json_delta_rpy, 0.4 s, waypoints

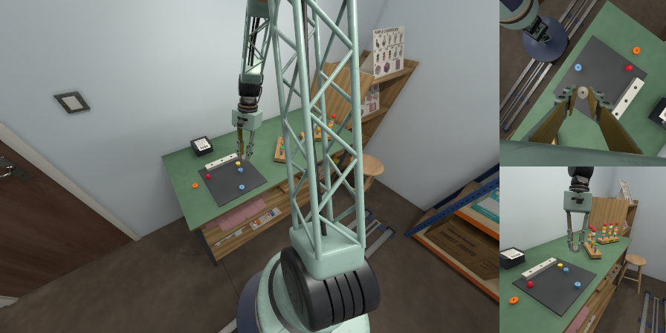R 617 -161 191, -10 15 -98, 89 46 -2, 29. Camera 48 167 785, 59 -37 -72, -54 -84 0

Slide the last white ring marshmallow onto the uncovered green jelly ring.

{"arm": {"position": {"x": 10.6, "y": -146.4, "z": 41.8}, "rotation": {"roll": 6.0, "pitch": 3.0, "yaw": 11.8}, "grip": 0.12}}
